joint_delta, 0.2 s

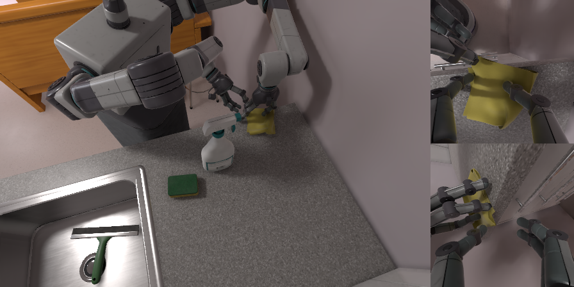R joints 132 -7 -110 107 -119 86 122, 500 102 915, 82 -5 -57, -57 3 -82, 50, tips 0 -34 146, 12 33 146, -12 33 146. L joints 123 29 -108 88 -77 83 92, 589 89 931, 5 4 -100, 80 60 7, 63, tips 0 9 145, 12 -55 147, -12 -88 140. Torso joints 161. Camera 664 -423 1602, -23 41 -88, 88 47 -1

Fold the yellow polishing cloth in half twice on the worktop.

R499507496492495489487485t500506499i500493500m500493500 L500500499502497498502499t500501500i500501500m500500500
